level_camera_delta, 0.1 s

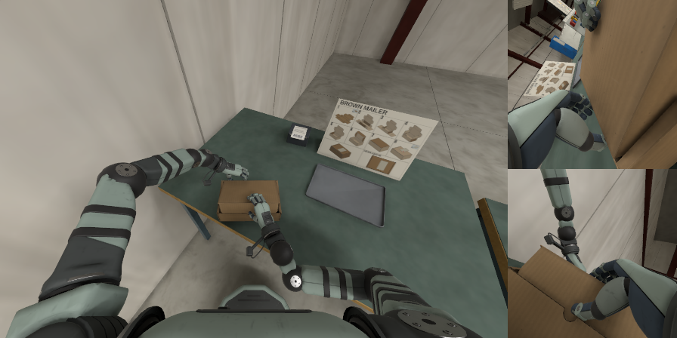R -13 586 306, -47 60 65, -3 -75 66, 49, tips 13 8 105, 18 69 105, 3 70 105, -10 71 102. L -72 635 465, 13 98 15, -99 13 0, 47, tips 12 -9 104, 18 -69 105, 3 -69 105, -10 -70 102. Base. Head 0 50. Camera 1557, 0 77 64, 100 0 0

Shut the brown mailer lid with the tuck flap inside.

R500510492482500500496t500502500i500500500m500498500r500499501 L500500500500500500499t500499500i499500500r500500500 B500500500 E499500
